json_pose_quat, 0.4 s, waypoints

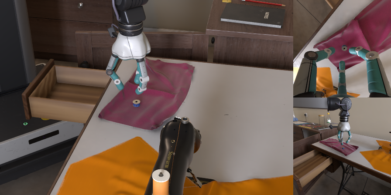R 991 30 828, 1 0 -100, 47 88 0, 43, tips 0 -29 147, 25 15 146, -25 15 146. Camera 1883 -502 1458, -71 46 -54, 54 84 0
{"arm": {"position": [0.991, 0.030, 0.828], "rotation": [0.004, 0.242, 0.970, 0.001], "gripper": 0.043, "thumb": [0.000, -0.029, 0.147], "index": [0.025, 0.015, 0.146], "middle": [-0.025, 0.015, 0.146]}}

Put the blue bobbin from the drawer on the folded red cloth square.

{"arm": {"position": [0.991, 0.030, 0.920], "index": [0.026, 0.015, 0.146], "middle": [-0.026, 0.015, 0.147]}}
